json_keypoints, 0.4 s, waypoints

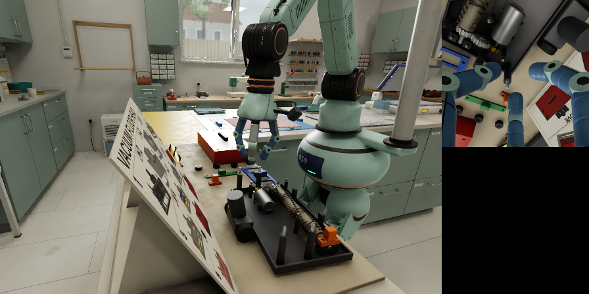R 449 231 151, 3 0 -100, 100 -3 3, 34, tips 0 -25 147, 21 12 146, -21 13 146. Base. Camera 690 705 353, -30 -90 -33, -95 31 2
{"arm": {"points": [445.5, 231.1, 271.1, 422.1, 232.1, 150.4, 476.1, 230.5, 152.0], "thumb": [0.0, -25.4, 146.9], "index": [21.4, 12.4, 146.2], "middle": [-21.4, 12.7, 146.2]}, "base": [0.0, 0.0, 0.000]}

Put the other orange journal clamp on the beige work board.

{"arm": {"points": [393.2, 388.5, 253.3, 367.3, 390.8, 133.1, 421.1, 387.6, 133.5], "index": [21.8, 12.5, 146.2], "middle": [-21.3, 12.8, 146.2]}, "base": [0.0, 0.1, 0.000]}
